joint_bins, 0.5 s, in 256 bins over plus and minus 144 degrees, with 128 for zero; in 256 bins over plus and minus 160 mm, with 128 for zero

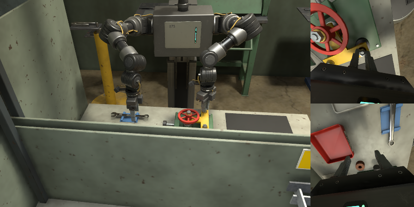R joints 109 18 -126 74 -66 26 59, 628 -240 149, 0 0 -100, -100 6 0, 72. L joints 112 10 -127 97 -55 18 -135, 538 120 120, 0 0 -100, -77 64 0, 18. Torso joints 730. Camera 1691 -22 1019, -80 -8 -60, -7 100 -4

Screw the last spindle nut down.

128 128 128 128 128 128 128 167 129 128 127 128 129 129 117 72 128
